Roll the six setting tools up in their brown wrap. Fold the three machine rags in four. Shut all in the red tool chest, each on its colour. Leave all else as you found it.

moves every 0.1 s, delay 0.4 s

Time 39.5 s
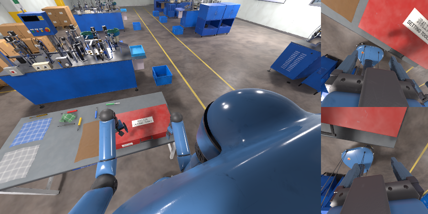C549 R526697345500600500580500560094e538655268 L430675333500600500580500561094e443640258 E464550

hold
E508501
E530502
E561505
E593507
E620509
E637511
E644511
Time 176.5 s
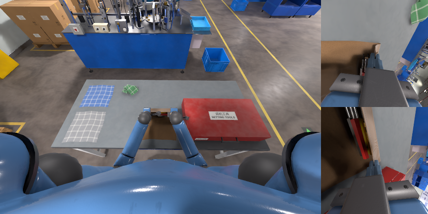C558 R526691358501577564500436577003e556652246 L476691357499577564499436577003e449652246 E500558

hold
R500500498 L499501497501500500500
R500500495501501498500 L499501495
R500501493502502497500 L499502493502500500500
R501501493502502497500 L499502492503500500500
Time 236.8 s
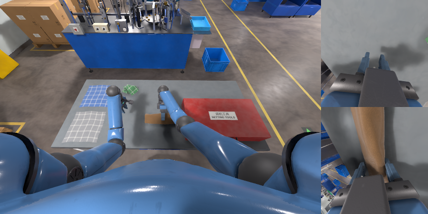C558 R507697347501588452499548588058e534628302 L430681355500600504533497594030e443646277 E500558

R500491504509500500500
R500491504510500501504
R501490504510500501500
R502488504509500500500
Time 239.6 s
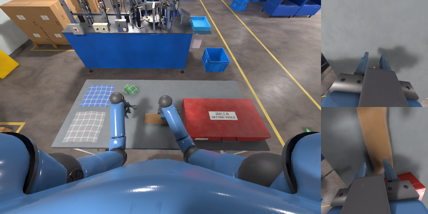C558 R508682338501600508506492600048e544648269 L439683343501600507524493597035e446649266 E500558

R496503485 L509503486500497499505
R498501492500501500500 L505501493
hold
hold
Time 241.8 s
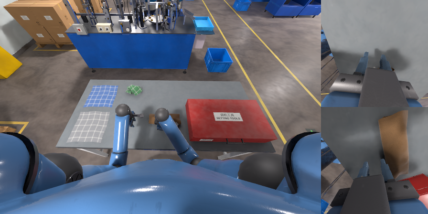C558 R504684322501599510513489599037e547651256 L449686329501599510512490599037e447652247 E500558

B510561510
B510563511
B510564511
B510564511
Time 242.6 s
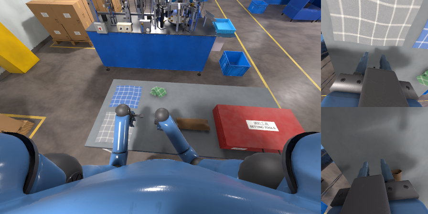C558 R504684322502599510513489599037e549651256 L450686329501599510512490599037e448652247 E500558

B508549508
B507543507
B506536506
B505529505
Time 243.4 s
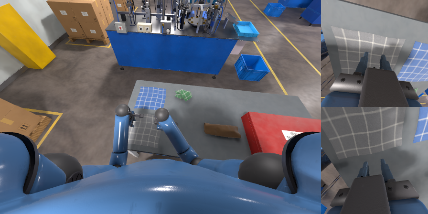C558 R505684322502599510513489599037e549651256 L450686329502599510512490599037e449652247 E500558

hold
hold
hold
hold
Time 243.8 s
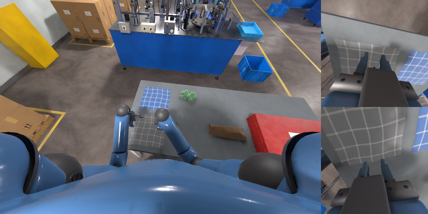C558 R505684322502599510513489599037e549651256 L450686329502599510512490599037e449652247 E500558

R501505499499500500500 L501504499499500500500
R504511498497500500500 L503509498497500500500
R506516498495500500500 L504513498496500501500
R506518498495500501500 L504516498495500501500
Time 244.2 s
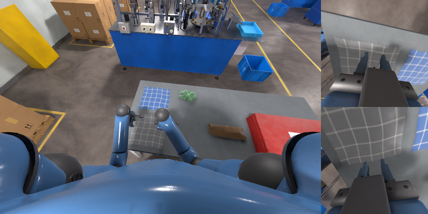C558 R504684323501599510513489599037e548651256 L449686329501599510512490599037e448652248 E500558

R504520499495499501500 L502518498495500500500
R502520499496499500500 L501519499496500500500
R501519499498500500500 L500518500
R500517499 L500516500
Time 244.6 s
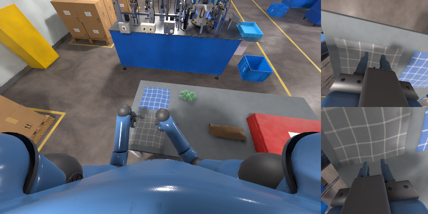C558 R506689322502600506513494599037e549651256 L451689329501600506512494599037e448652248 E500558

R500513499 L500513500
R500509499 L500509499
L500504499
R500501500 L500501500
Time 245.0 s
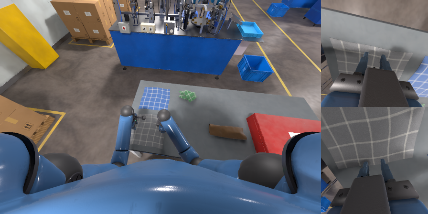C558 R507698321501600500512500599037e550651255 L451698328500600500512500599037e448652249 E500558

hold
hold
hold
hold
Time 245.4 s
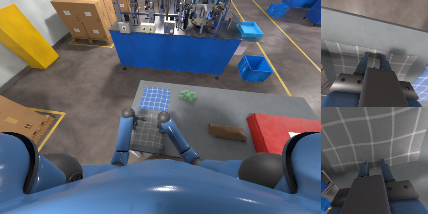C558 R507702321501600500512500599037e550651255 L451702328500600501512499599037e448652249 E500558

hold
R501499500
hold
R500500500
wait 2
R500500500 L500501500
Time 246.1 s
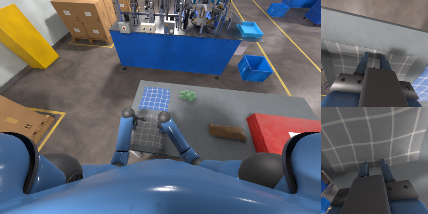C558 R507702321501600500512500599037e550651255 L451702328500600501512499599037e448652249 E500558

R500502500 L500502500
R500503500 L500502500
R500502500 L500502500
R500502500 L500503499
R500503500
hold
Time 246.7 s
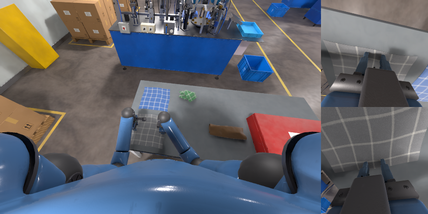C558 R507702321501600500512500599037e550651255 L451703328500600501512499599037e448652249 E500558

L500503500
hold
hold
R500503500500500500495 L500503500500500500495
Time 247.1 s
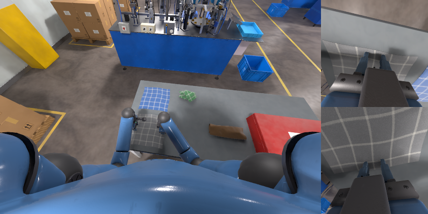C558 R507703322501600500512499599037e550651255 L451703329500600501512499599036e448652249 E500558

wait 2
L500502500
hold
L500503500
R500502500
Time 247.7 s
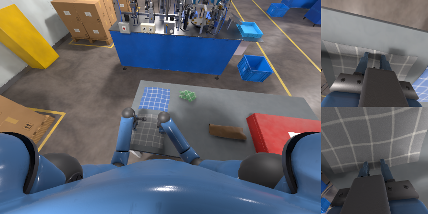C558 R507703322501600500512499599032e550651255 L451703329500600501512499599037e448652249 E500558

hold
R500503500
hold
R501503500500500500495 L500502500500500500495
hold
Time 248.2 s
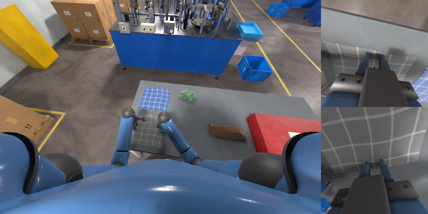C558 R507703322501600500512499599032e550651255 L451703329500600501512499599032e448652249 E500558

L500503500
hold
R500502500
R500503500
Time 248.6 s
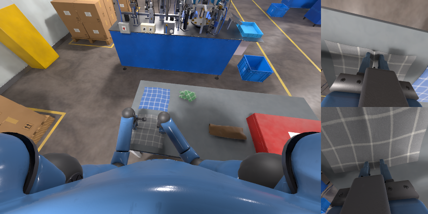C558 R507703322501600501512499599032e550651255 L451703329500600501512499599027e448652249 E500558

R500503500500500500496 L500503500500500499496
hold
L500503500499500500496
hold
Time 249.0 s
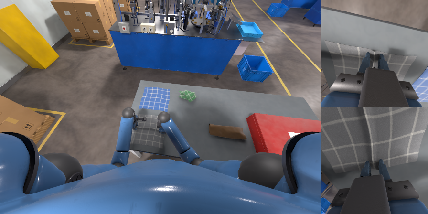C558 R507703322501600501512499599027e550651255 L451703329500600501512499599027e448652249 E500558

hold
hold
L500502500
hold
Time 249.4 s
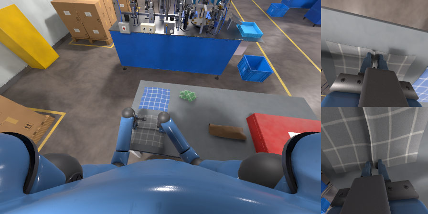C558 R507703322501600501512499599023e550651255 L451703329500600500512500599023e448652249 E500558

L500503500
hold
hold
hold
hold
hold
hold
hold
hold
hold
hold
hold
hold
L500502500
hold
L500503500
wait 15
L500502500
hold
L500503500
hold
hold
hold
hold
hold
hold
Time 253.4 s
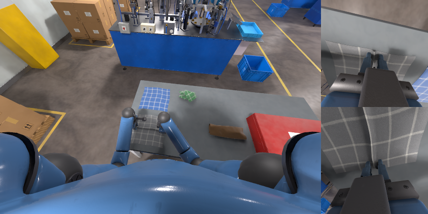C558 R507703322501600501512499599023e550651255 L451703329500600500512500599023e448652249 E500558

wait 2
R501502500499500500495 L500503500500500500495
hold
R500503500
hold
L500502500
hold
R501503500500500500495 L500503500500500499495
hold
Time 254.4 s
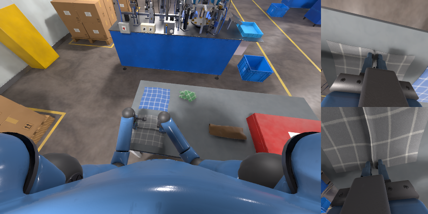C558 R507703322501600500512500599023e550651255 L451703329500600501512499599018e448652249 E500558

hold
hold
R500503500500500500496 L500503500499500500497
L500503500499500500506
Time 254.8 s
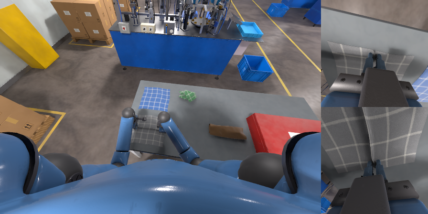C558 R507703322501600500512500599013e550651255 L451703329500600501512499599013e448652249 E500558

L500503500500500500500
L500503500500500500490
R500503500500500500497 L500503499500500500497
L500503500500500500505
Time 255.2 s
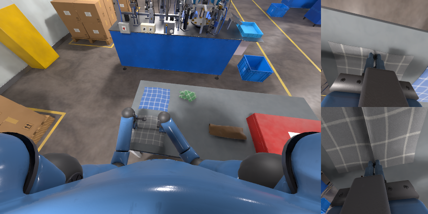C558 R507703322500600500512499599009e550651255 L451703329500600500512500599009e448652249 E500558

R501503500499500500504
hold
R501503500500500500497 L500503500499500500497
hold
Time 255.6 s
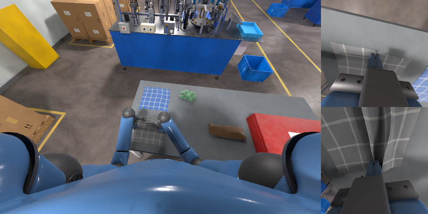C558 R507703322500600501512499599003e550651255 L451703329500600501512499599002e448652249 E500558

hold
hold
hold
hold
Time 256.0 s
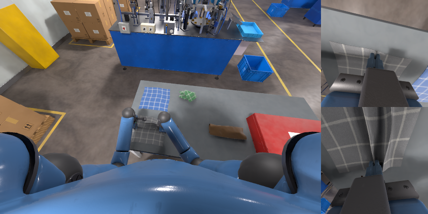C558 R507703322500600500512500599004e550651255 L451703329500600501512499599004e448652249 E500558

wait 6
R501497500 L500496501500500499500
R502489501500500499500 L500489502501500499500
R502482503501500499500 L500482504502500500500
R502478505502501499500 L500478505502500500500
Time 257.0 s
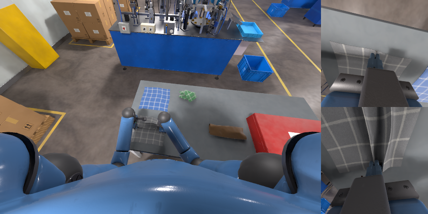C558 R507703322500600501512499599003e550651255 L451703329500600501512499599002e448652249 E500558

R502478506503501499500 L500477506502500500500
R501479507503500499500 L500478508503500500500
R501479510504500499500 L500479511504500500500
R502480513505500499500 L500480514505500499500
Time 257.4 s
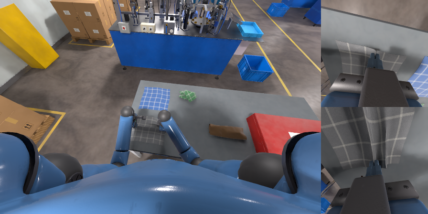C558 R507697322501600502512498599003e550651255 L452697329501600503512497599002e448652249 E500558

R502481516505500499500 L501480516505500499500
R502481517505500499500 L502481518505500500500
R503482518505500499500 L502483518505499500500
R504485519505500499500 L502484518505499500500
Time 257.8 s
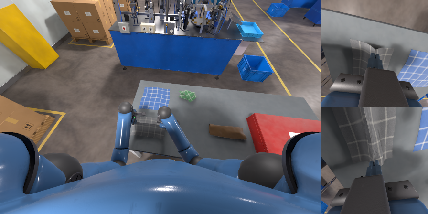C558 R508687326501600508513492599003e548651257 L452687334501600508512492599002e448652252 E500558

R504487519504500499500 L502486519505500500500
R503487519504500499500 L502488520504500500500
R503488520504500499500 L503489520504500499500
R504490521503500499500 L503489520504500499500
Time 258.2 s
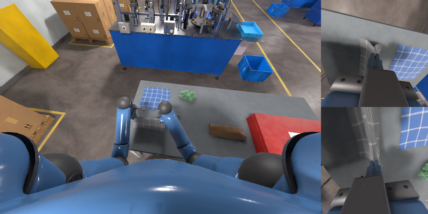C558 R509679334502599515512485598003e546650261 L453679341502599515511485598002e449651258 E500558

R504491522503500499500 L503490522503500500500
R503491523504500499500 L503492523503500500500
R503493523504501499500 L502493522503500500500
R503495520 L501494520503500500500
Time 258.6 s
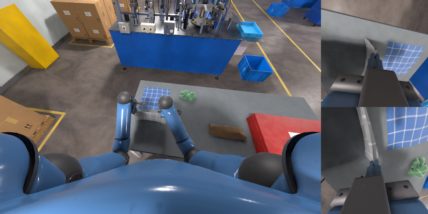C558 R510674343503598521512479597003e544649267 L454674350503598521511478597002e449650264 E500558

R503496515502500500500 L501496516503500500500
R503498511502500500500 L501498511
R502499505 L500498506
L499499501501500500500
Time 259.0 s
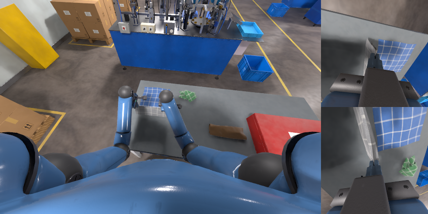C558 R511671353504597525512475596003e542647273 L455670360504597525512475596002e450648272 E500558

hold
R500500499
hold
hold
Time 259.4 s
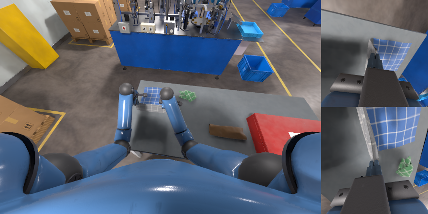C558 R512670357504596527512473596003e541646276 L456669364504596527512473595002e450646276 E500558

hold
hold
hold
hold
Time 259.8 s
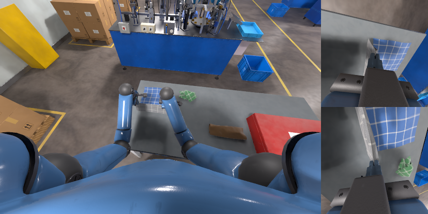C558 R512670358504596527512473595003e541645276 L456669364504596528512472595002e450646276 E500558

hold
hold
hold
hold
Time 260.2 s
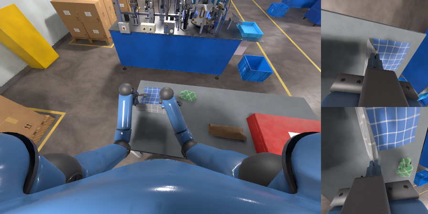C558 R512670358504596527512473595003e541645276 L456669364504596528512472595002e450646276 E500558

hold
hold
hold
hold
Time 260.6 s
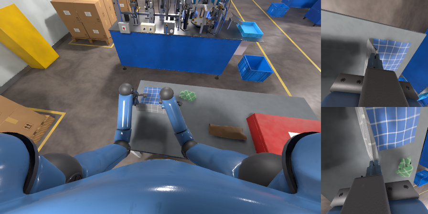C558 R512670358504596527512473595003e541645276 L456669364504596528512472595002e450646276 E500558

hold
hold
R500503495502500499500 L499503497501499500500
R500506492503500499500 L500507494503499500500
R499508490504500499500 L499509490504500501500
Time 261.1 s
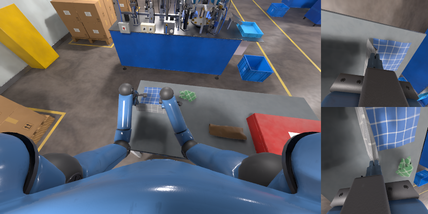C558 R512670358504596527512473595003e541645276 L456669364504596528512472595002e450646276 E500558

R499510489505499499500 L499510489505500500500
R499511488506499499500 L499511489506500500500
R499512488506500499500 L499512489506500500500
R499512488506500499500 L499512489506500499500
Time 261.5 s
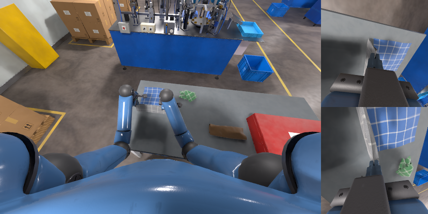C558 R512671356504596529512471595003e542646273 L456671363504595529511470595002e450647273 E500558

R499512489506500499500 L498511489506500499500
R499511489506500499500 L498511489506500499500
R499510489506500499500 L499511489506500499500
R498511489506500500500 L499512489506500500500
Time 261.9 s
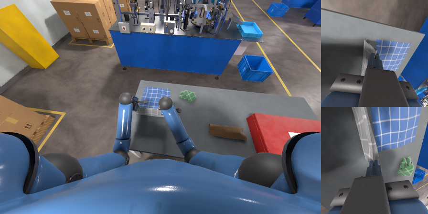C558 R511676351505593537511463592003e545649265 L456676359504593537511463592002e449650263 E500558

R498512490506500499500 L499511489506500500500
R498511490506500499500 L499510490506500499500
R498511489506500499500 L498510490506500499500
R498511489507500499500 L498511489507500499500
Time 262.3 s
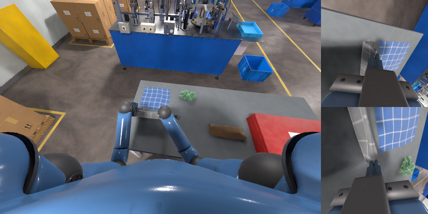C558 R511681346506589545510454588003e549651256 L455681354506589545511455588002e448652251 E500558

R499510489507500500500 L499511489507500499500
R499510488507500500500 L499510489507499499500
R498510488507500499500 L498510489507499499500
R498509488506500499500 L498510488507500499500
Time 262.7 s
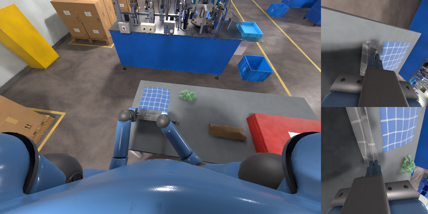C558 R510686342508584553510446584003e553652249 L454686349506585553510447584002e448652240 E500558

R498508489506500499500 L498509487507500499500
R499509489507500499500 L498508487507500499500
R499509488508500499500 L498508488507500499500
R499509487508500499500 L498508487507500499500
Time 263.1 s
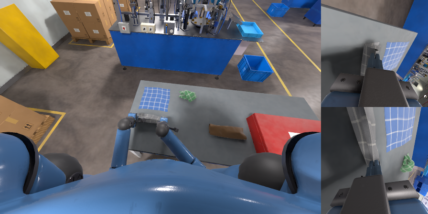C558 R509691337508578562509438578003e559652243 L454691344507578562509438578002e448651229 E500558

R498507487507500499500 L498507486508500500500
R499506488506500499500 L499506488507500499500
R499505489506500499500 L499506489506500499500
R499504491505500499500 L499505491505500500500
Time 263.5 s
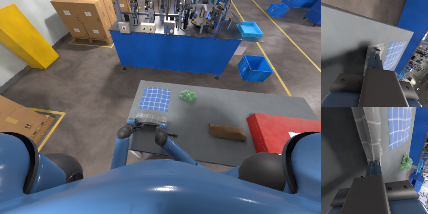C558 R509695331510571570508430571003e564652239 L453695339509572569508430571002e448648218 E500558

R499503494503500500500 L499503494504500500500
R499501497
hold
hold
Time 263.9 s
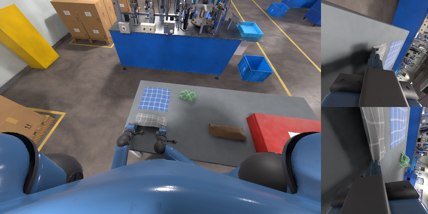C558 R508698326511563577508423563003e568651238 L452698333509564576507423563002e449645210 E500558

hold
R500500500501500500514 L500500500500500500515
R500500500501500500512 L500500500500500500512
hold
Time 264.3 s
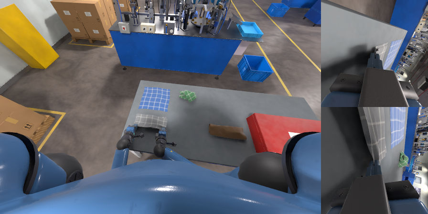C558 R507698324510561578508421561003e569651238 L452699331509561579507421561002e449644207 E500558

hold
hold
hold
hold
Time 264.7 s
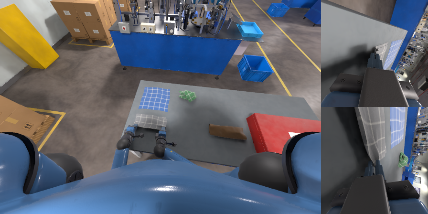C558 R507698324510561579508421560016e569651238 L452699331509561578507421561002e449644208 E500558

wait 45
R499493492500500500504 L499493493500500500504
R499487486499500500503 L498486486500500500503
R499486488497500500500 L498485487498502502500
R500488492495500500504 L500486493495505504506
R503489498493500501500 L502489498493508506500
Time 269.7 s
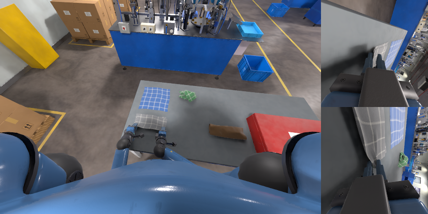C558 R507698324510561579508421560015e569651238 L452699331509561578507421561014e449644208 E500558

R507491502491500501503 L504492501491509508505
R509493503490500501500 L506493503490509509500
R510493503491500501504 L507492504491509509504
R511493503491500502500 L507493504491510509500
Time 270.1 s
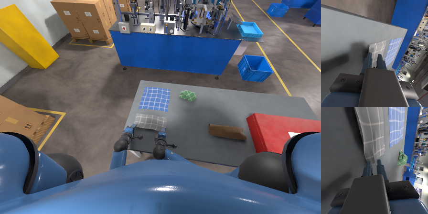C558 R507693319510564576508423564018e571650238 L452693327510564576512424563017e450642204 E500558

R513494503491500502500 L508495504490510508500
R514495504491500501500 L508496504490509508500
R514496505490500501504 L508497505490509509505
R514497505490500501500 L508498505490510509500
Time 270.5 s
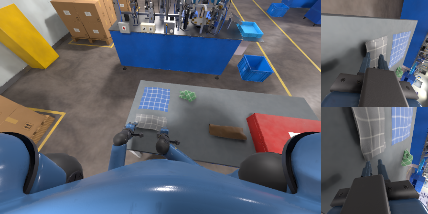C558 R511689320509574566509433574022e571650235 L454689327511576565530436570025e448645209 E500558

R513498505491500501500 L508500504491510508500
R512498505492501501500 L508501503493511506500
R512497504494501500500 L509501504494513505500
R512497504495500500500 L510500504494514504500
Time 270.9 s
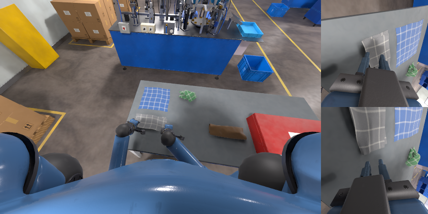C558 R517687322507584554510445583026e567651234 L457687330509586551549452573030e446649221 E500558

R512497505494500501503 L510500505494515504503
R511497506494500501500 L509500505495515504500
R511497506495500501504 L510501505495514504504
R512498505495500500500 L510501504495514504500
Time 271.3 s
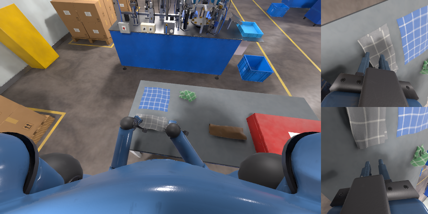C558 R522686324506590544511456589026e563651235 L461687331507592539566466567030e446651231 E500558

R513497505494500500500 L510500504495515504500
R512498505494500501500 L510499505495514503500
R512499506495501501503 L511500505495514503500
R512499506494501500500 L511500505495515504500
